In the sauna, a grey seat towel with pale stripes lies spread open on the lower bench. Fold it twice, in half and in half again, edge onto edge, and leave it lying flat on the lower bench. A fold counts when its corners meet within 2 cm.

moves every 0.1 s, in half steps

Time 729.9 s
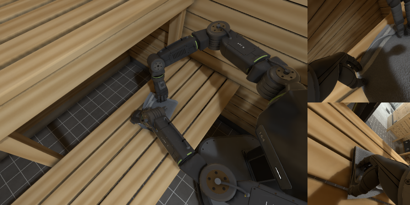C558 R508675377478595521556530423060t512502605i519576605m504575605r490577602l476578591e568606406 L485680337504600497578495438027t511480605i518441605m503441605r490441602l477439592e545623264

R460496518i499501500m499502500e466498482
R455498518e462490479 Li500498501
R456500520e461486477 Lt499503500
R456500520i499500500e460486475
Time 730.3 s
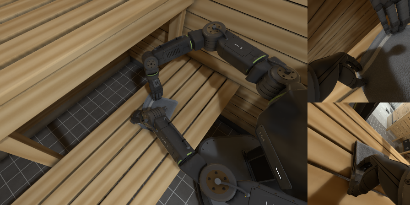C558 R500675380478595521557530423061t512502605i518576605m503576605r490577602l476578591e563605403 L485680337504600497578495438027t511480605i518441606m503441605r490441602l477439592e545623263

R460500518e460488475 Lt500503501m499496502
R462500517e462490474
R467502515e470492477
R474508511e474498480 Lt501503500
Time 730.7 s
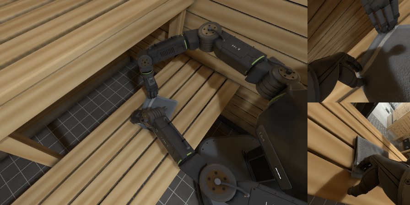C558 R494676383478595521556530423062t512502605i518576605m503577605r490577602l476578591e558604399 L485680337504600497578495438026t511480605i517441606m503441606r490441602l477439592e545623263

R482514509e480500483 Li501498500
R489516505 Lm500495501
R496514505 Lt501503500
R498510501
